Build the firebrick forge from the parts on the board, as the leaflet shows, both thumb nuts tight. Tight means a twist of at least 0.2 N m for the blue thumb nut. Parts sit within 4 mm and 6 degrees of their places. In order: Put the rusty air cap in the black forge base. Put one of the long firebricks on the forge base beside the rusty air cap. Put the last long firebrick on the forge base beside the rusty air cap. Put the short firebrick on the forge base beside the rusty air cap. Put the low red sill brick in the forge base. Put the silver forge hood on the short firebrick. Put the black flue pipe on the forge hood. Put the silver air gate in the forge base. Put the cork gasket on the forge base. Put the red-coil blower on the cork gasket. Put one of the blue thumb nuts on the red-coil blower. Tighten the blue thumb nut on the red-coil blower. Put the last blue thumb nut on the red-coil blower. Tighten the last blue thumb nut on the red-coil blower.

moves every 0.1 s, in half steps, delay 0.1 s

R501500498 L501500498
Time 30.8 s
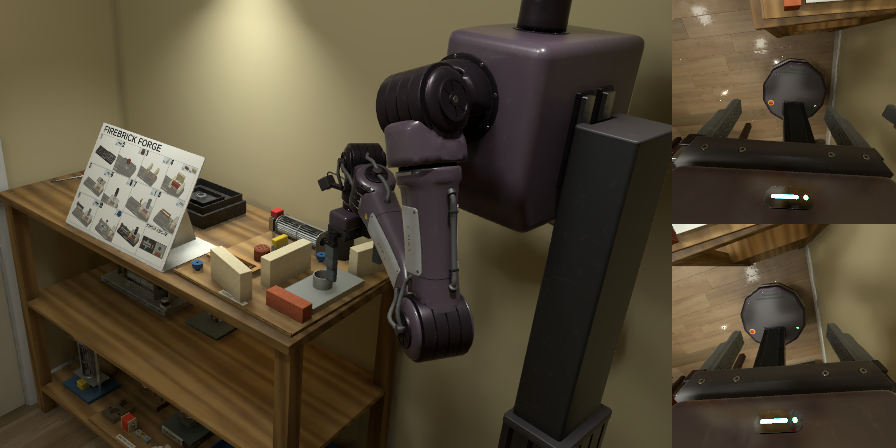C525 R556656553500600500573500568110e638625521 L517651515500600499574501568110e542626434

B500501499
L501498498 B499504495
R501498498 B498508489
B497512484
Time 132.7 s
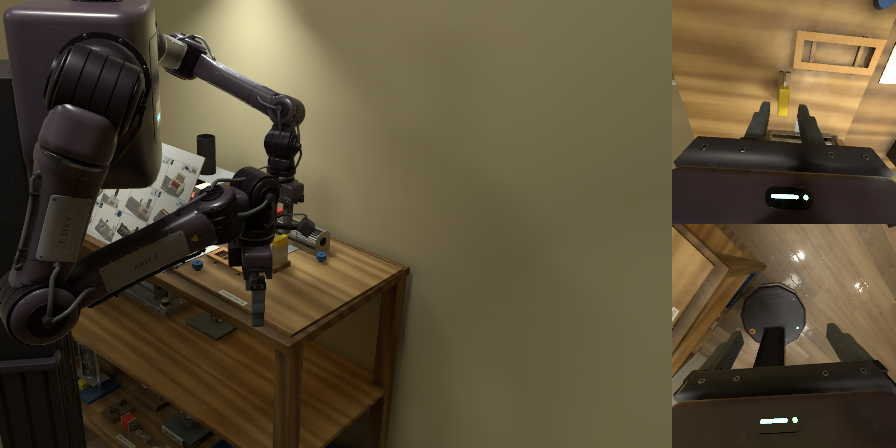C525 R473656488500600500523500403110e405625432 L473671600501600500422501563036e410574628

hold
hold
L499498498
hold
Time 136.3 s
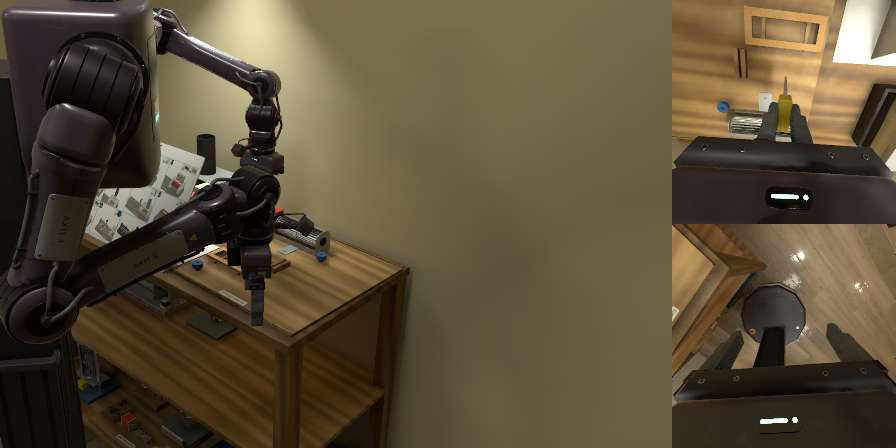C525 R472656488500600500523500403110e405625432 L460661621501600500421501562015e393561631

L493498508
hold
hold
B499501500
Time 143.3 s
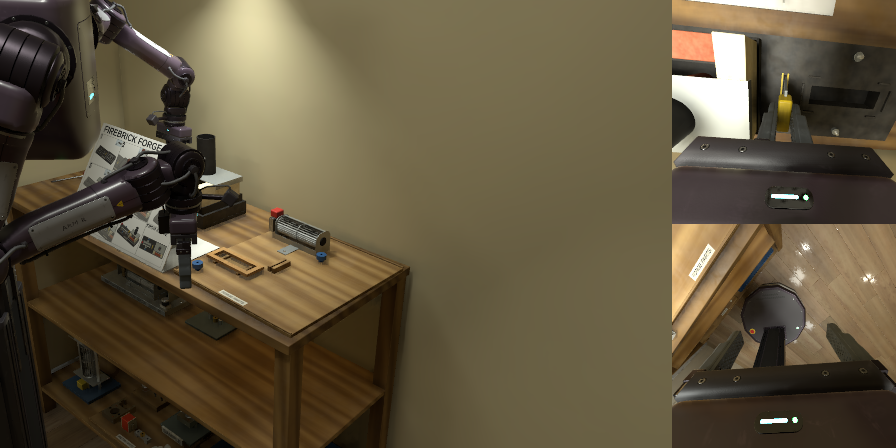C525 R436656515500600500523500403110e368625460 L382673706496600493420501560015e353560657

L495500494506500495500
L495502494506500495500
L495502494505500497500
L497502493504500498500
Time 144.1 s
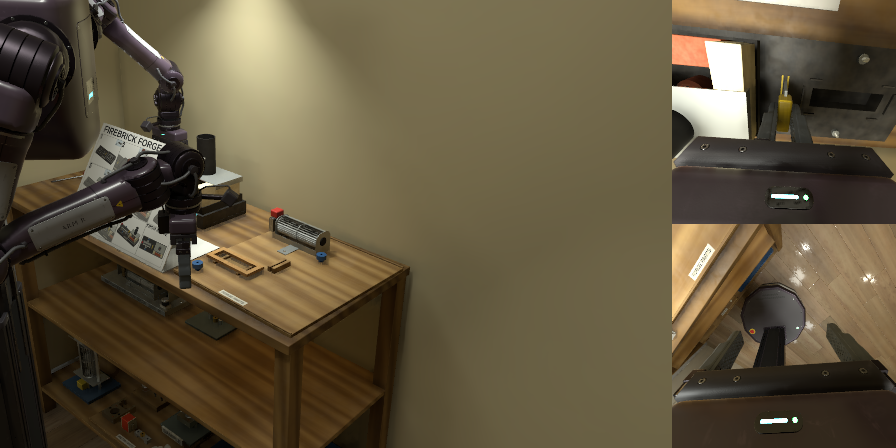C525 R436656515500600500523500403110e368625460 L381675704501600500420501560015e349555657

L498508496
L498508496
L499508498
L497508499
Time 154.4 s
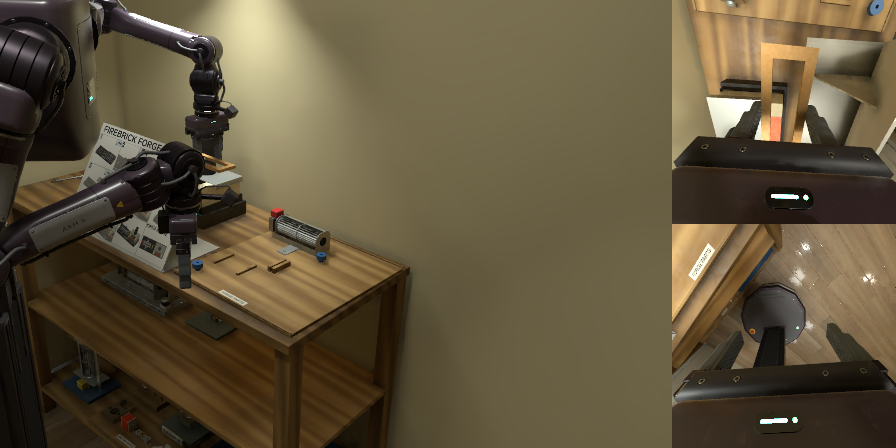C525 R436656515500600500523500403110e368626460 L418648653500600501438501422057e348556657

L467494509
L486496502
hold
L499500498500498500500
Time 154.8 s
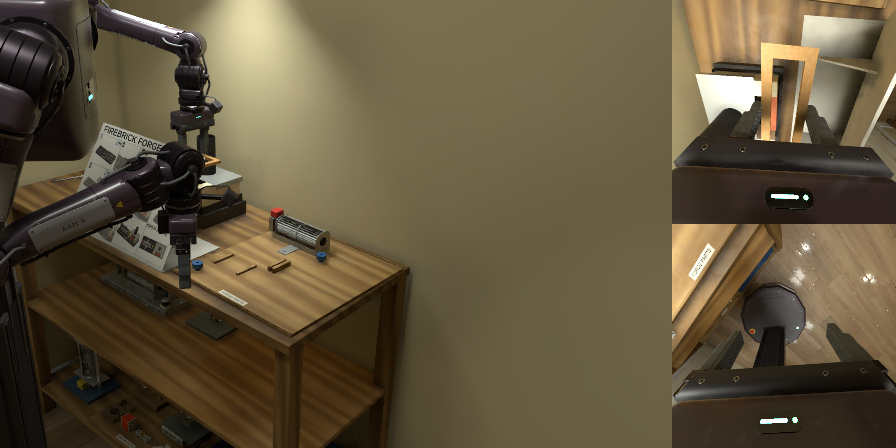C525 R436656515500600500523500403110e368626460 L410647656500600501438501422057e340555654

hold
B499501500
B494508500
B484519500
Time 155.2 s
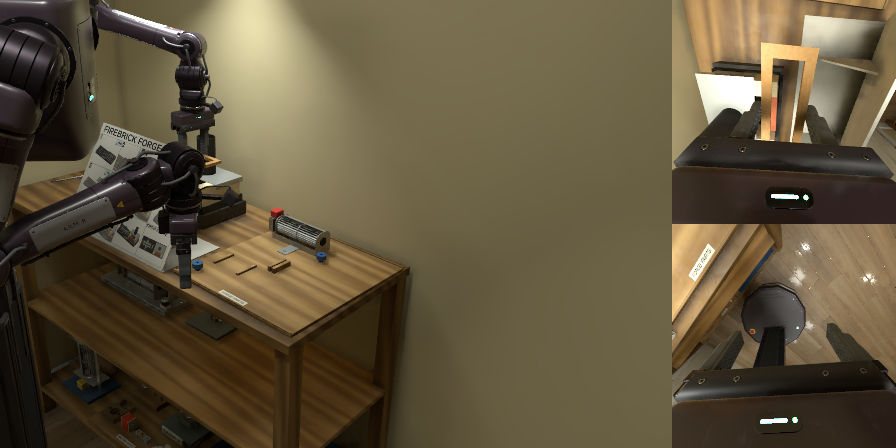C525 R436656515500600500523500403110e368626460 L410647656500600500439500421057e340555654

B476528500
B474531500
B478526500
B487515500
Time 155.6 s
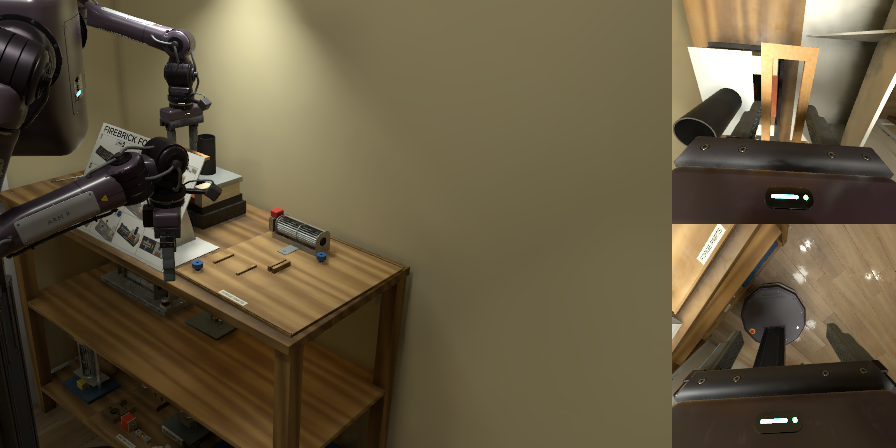C525 R425656523500600500523500403110e357625468 L398647664500600501439501421057e328555662

hold
hold
hold
L500498500
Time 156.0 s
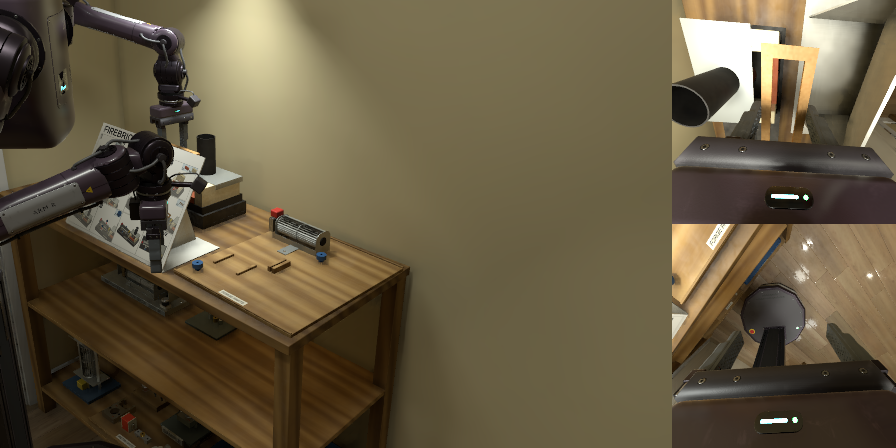C525 R421656526500600500523500403110e352626472 L394647667500600500439501421057e325555666

hold
hold
hold
hold
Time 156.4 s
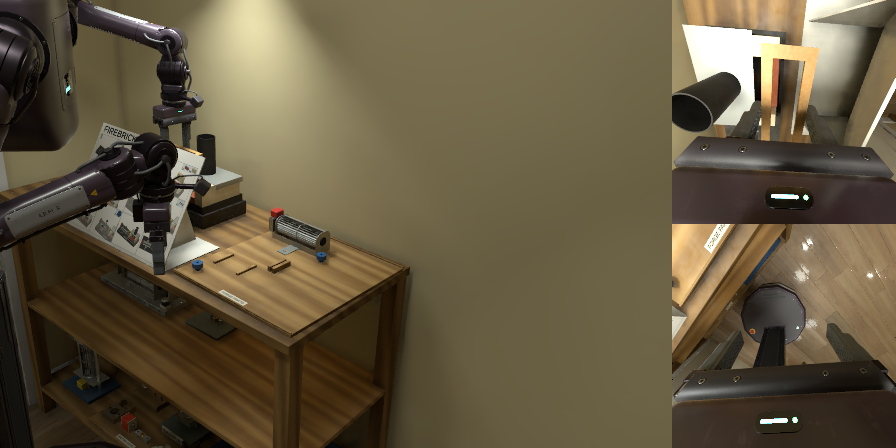C525 R421656526500600500523500403110e353626471 L394647667500600500439500421057e324555665

hold
L501498497
L490502507
L481506520
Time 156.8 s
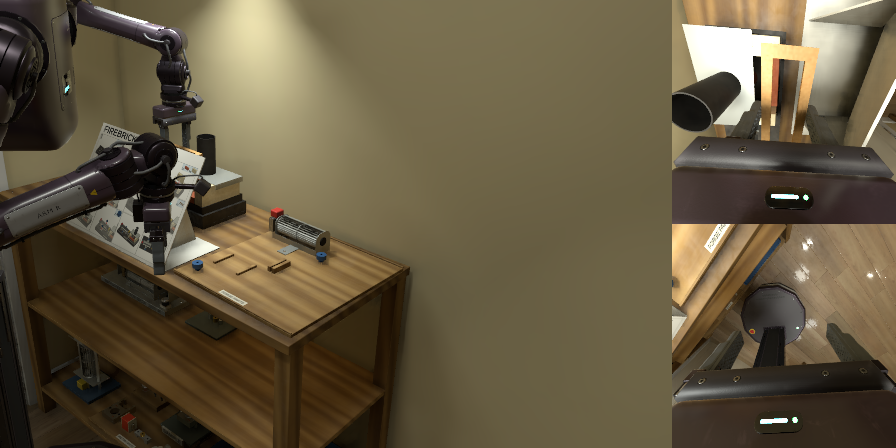C525 R421656526500600500523500403110e353626471 L395647667500600501439500421057e325555666

L470512539498498501500
L460520555499500503500
L452526567500500504500
L444530578
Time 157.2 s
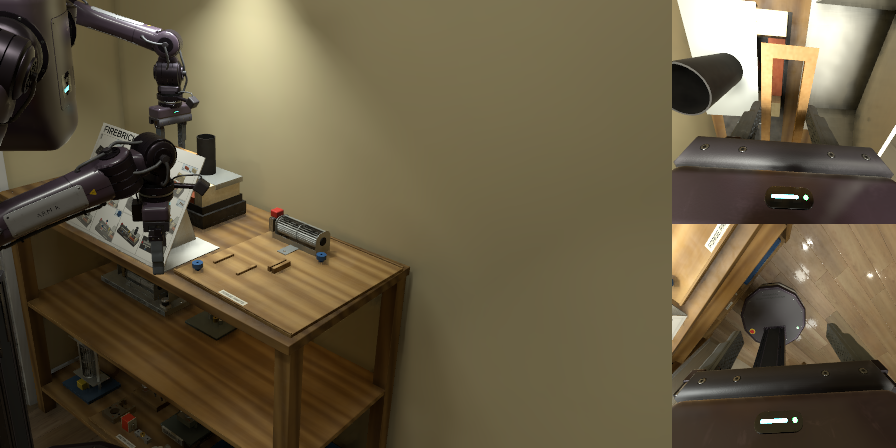C525 R421656526500600500523500403110e353626471 L389650676499600500439499421057e322554665

L439532582500500504500
L439532582500500504500
L441534581500498504500
L442538583
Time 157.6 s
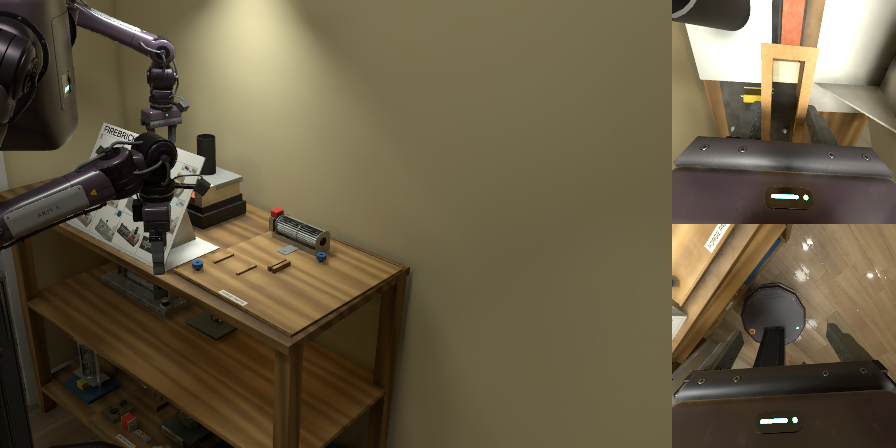C525 R421656526500600500523500403110e353626471 L376658694496600499439496421057e322553664

L446542581499500503500
L447546574500500504500
L453554564
L461560554501500502500
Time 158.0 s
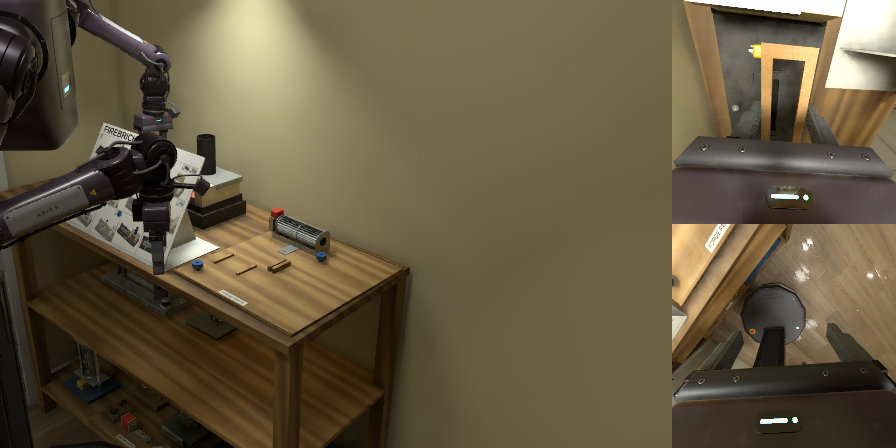C525 R421656526500600500523500403110e353626471 L364668712493600497440493421057e329555667

L475556532501500502500
L488546512
L495532503
L499522498
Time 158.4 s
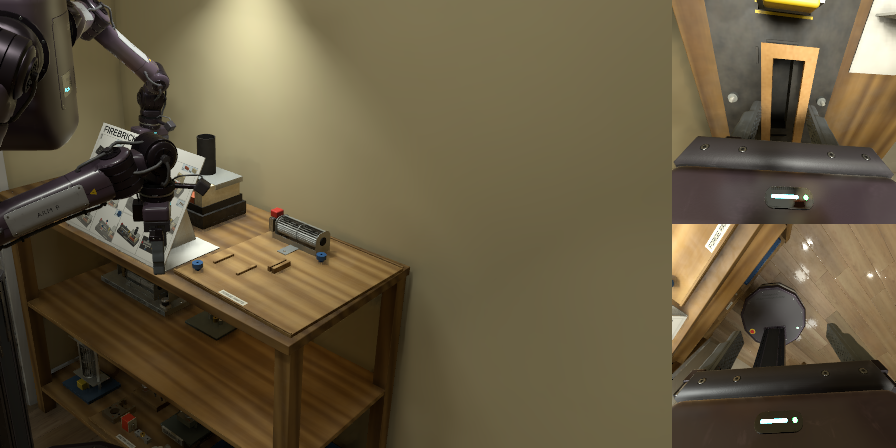C525 R421656526500600500523500403110e353626471 L358680721491600497440492421057e340562669

L498514496
L498508496
L499504498
L499502498
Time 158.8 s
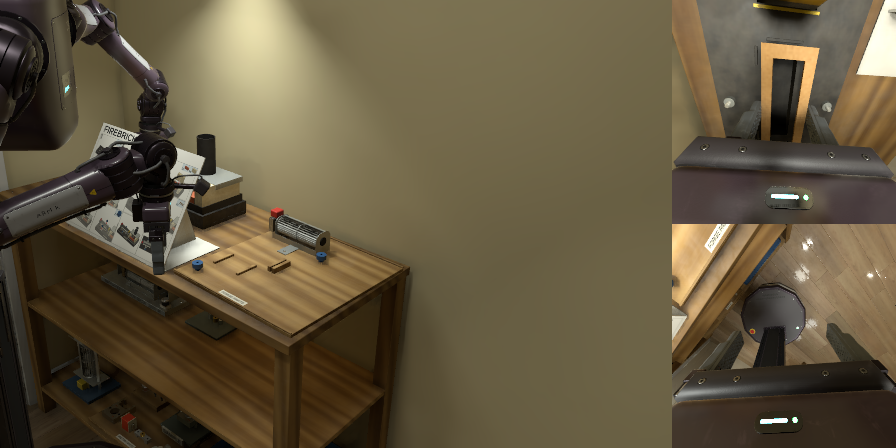C525 R421656526500600500523500403110e353626471 L358684721491600497440493420057e343564669

hold
hold
hold
L499500498
L500502500
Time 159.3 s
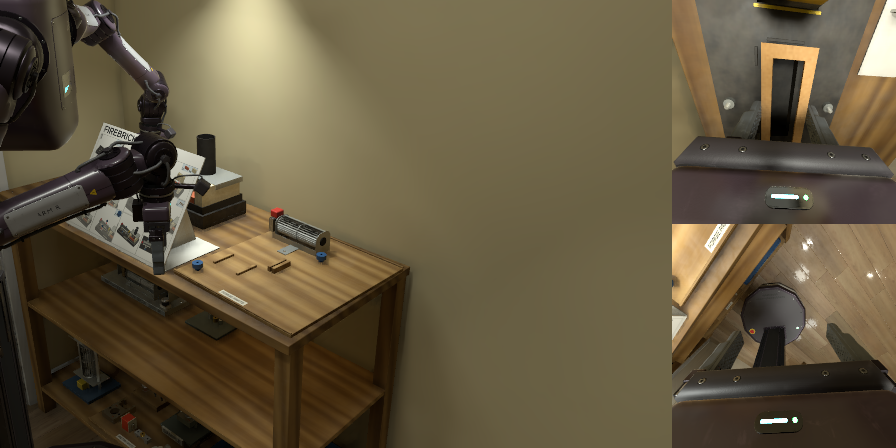C525 R421656526500600500523500403110e353626471 L358685721491600497440493420057e343564669

L500502500
L500502500
L500502500
L504500498
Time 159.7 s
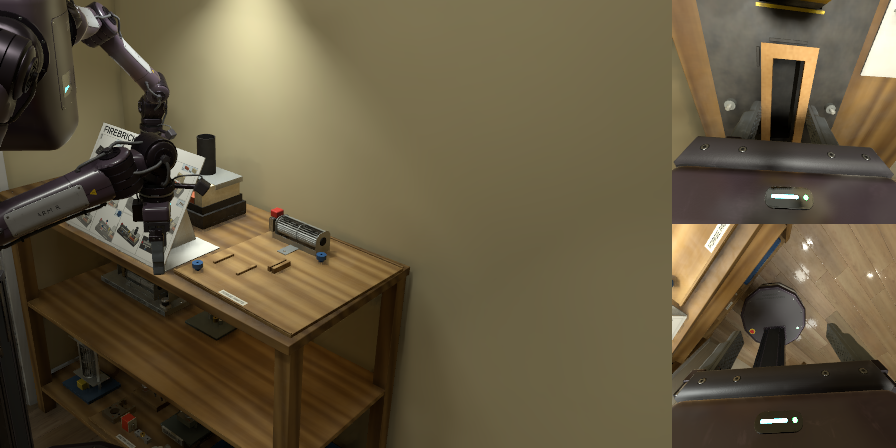C525 R421656526500600500523500403110e353626471 L358686722491600497440493420057e345565669

L504502498500500496500
L501504497503500492500
L499504498506500488500
L499506498506500488500
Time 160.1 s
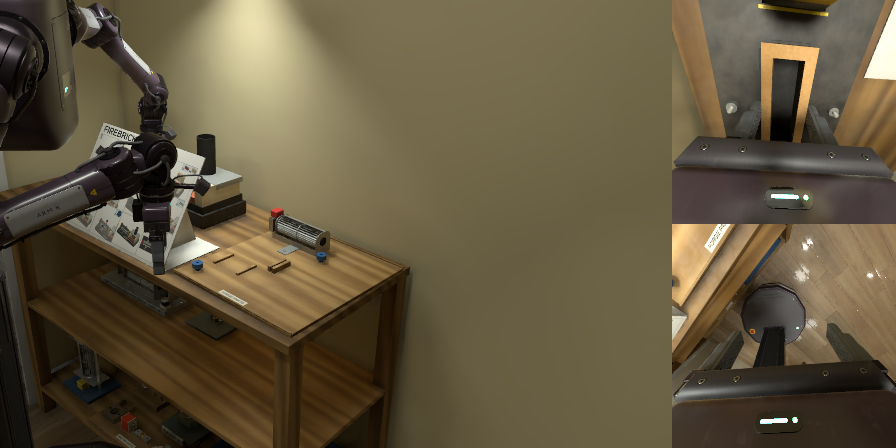C525 R421656526500600500523500403110e353626471 L359687722494600498440495420057e344566669

L498504496503500492500
hold
L499500498
L499500498
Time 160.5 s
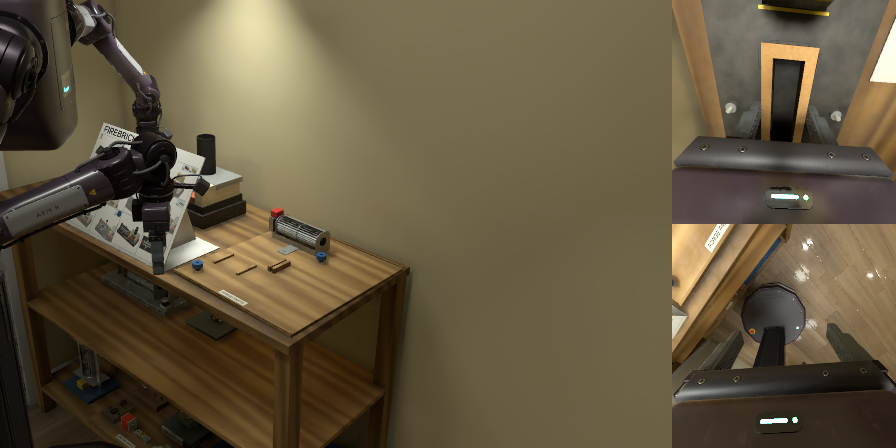C525 R421656526500600500523500403110e353626471 L359688722500600501439501420057e341564669

hold
L498498496500500500515
hold
L499490498
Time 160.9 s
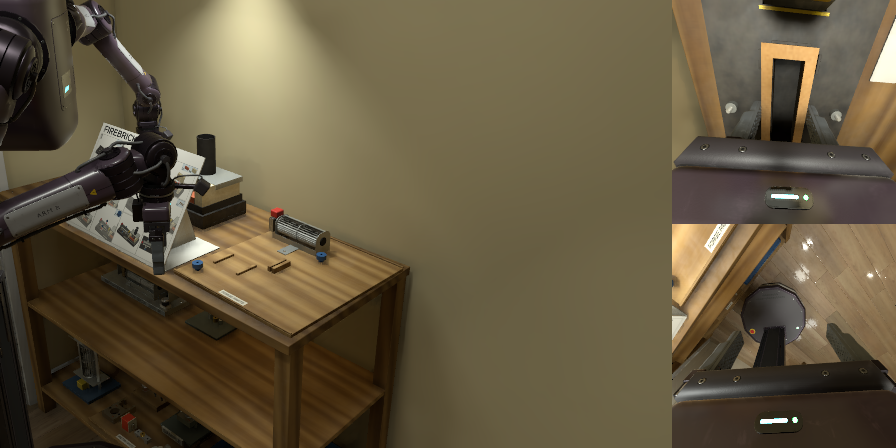C525 R421656526500600500523500403110e353626471 L359688722500600500439500420057e341564669

L499480498
L498462496
L499442494
L498422492
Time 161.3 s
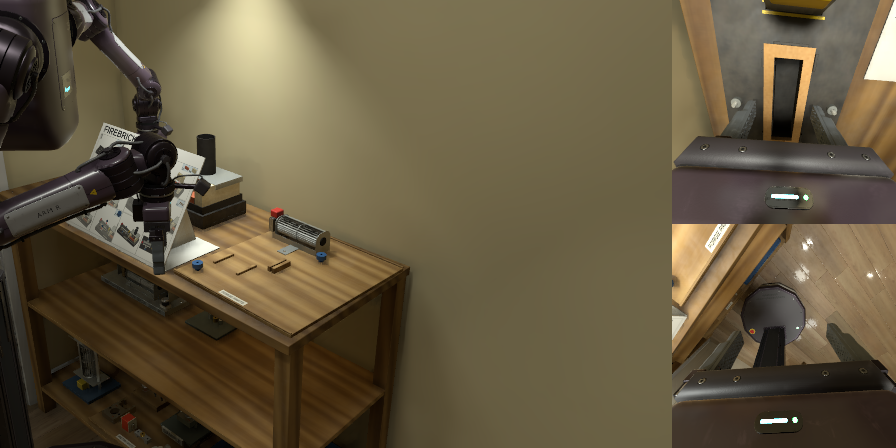C525 R421656526500600500523500403110e353626471 L359682722500600500439500420072e338561669

L500408487
Re502502499 L502398481e437474483
L504396476
L508400465500500500506
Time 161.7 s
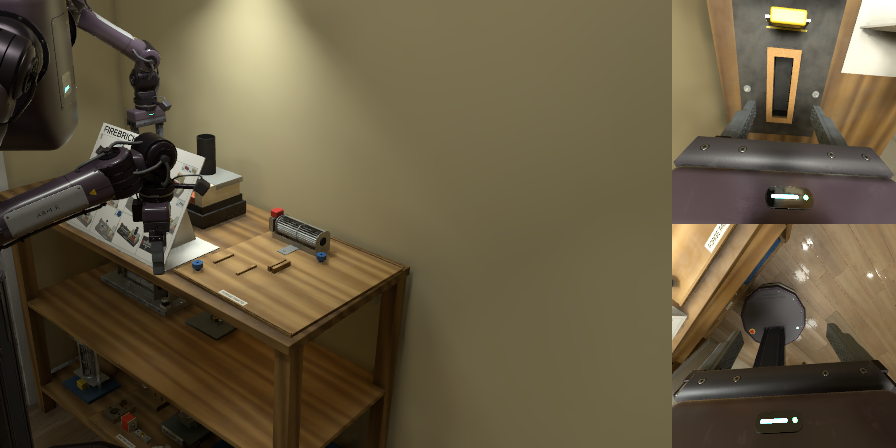C525 R421656526500600500523500403110e353626471 L360662719500600501439501420072e325553666

L509404458
L515412447
L522424434e471466481
L532440423e484456485
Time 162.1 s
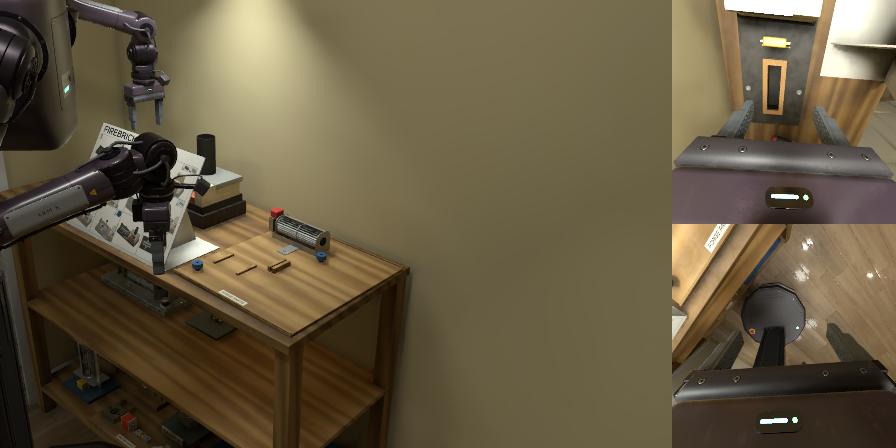C525 R421656526500600500523500403110e353626471 L363642709501600502439502420078e313549660

L538456413e495456489
L548476411e506458495
L553498411e515478504
L559514414
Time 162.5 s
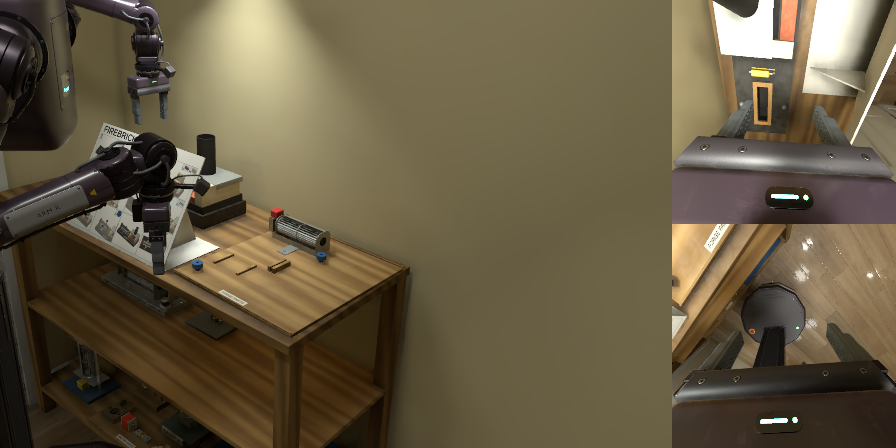C525 R421656526500600500523500403110e353626471 L372634691500600502439501420078e311539657

L562526420
L562536426
L565540432500502500500
L569542436
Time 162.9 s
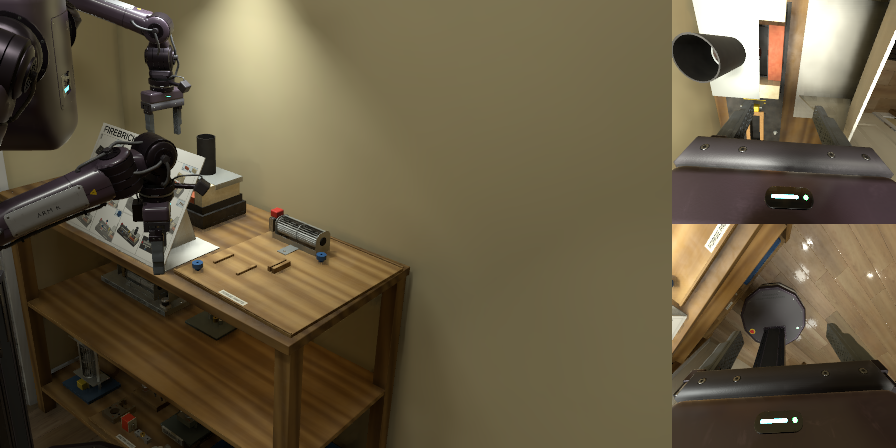C525 R421656526500600500523500403110e353626471 L387641674500600501439501420078e318542662

L575542443
L579542452
L582544459
L586544466
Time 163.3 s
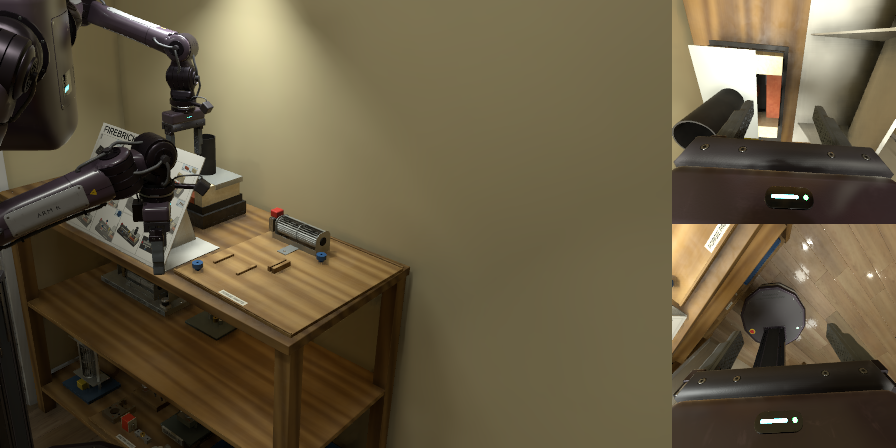C525 R421656526500600500523500403110e353625471 L404651663500600501439501421078e333554668

L588540476
L591538486e590550495
L593536491
L594534497
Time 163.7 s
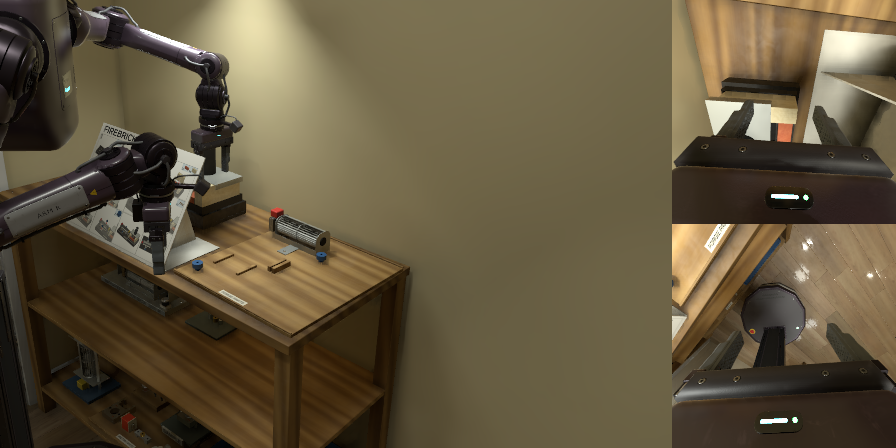C525 R421656526500600500523500403110e353626471 L424660659500600501439500421078e353566669

L594534502500502500500
L588530507
L574524511
L555518509
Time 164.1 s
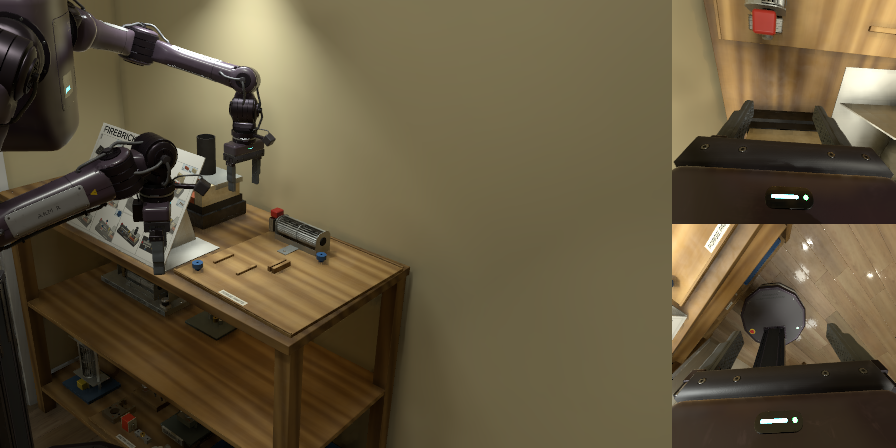C525 R421656526500600500523500403110e353626471 L445668660499600500438500421078e373575663

L534510506
L517504503
L504500500
hold
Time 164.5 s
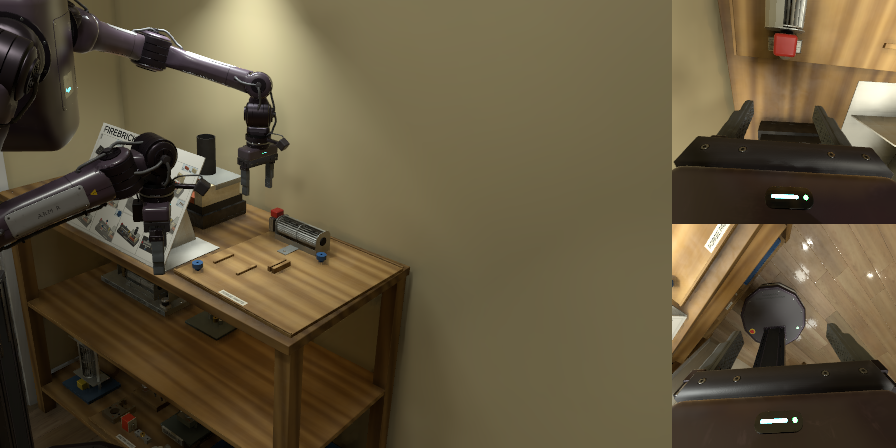C525 R421656526500600500523500403110e353626471 L452670662499600501438500421078e382577658

hold
hold
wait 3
L497498499
hold
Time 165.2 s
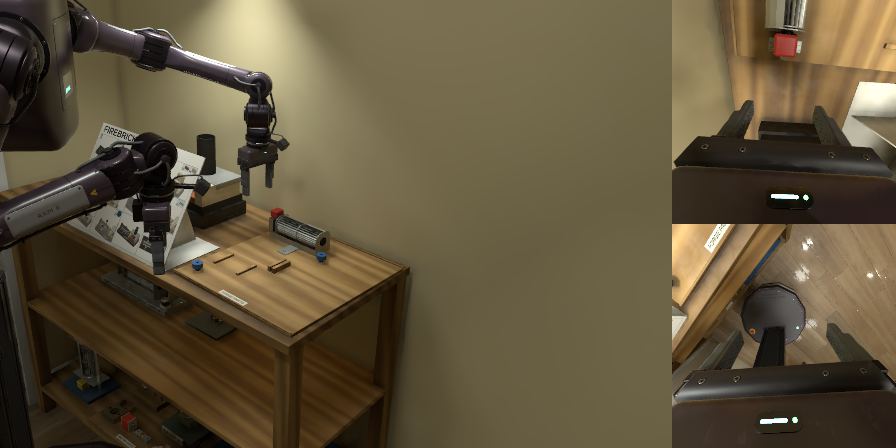C525 R421656526500600500523500403110e353626471 L452671662500600501438500421078e382577658

hold
hold
B503497500
L498498496 B510487500
B519475500
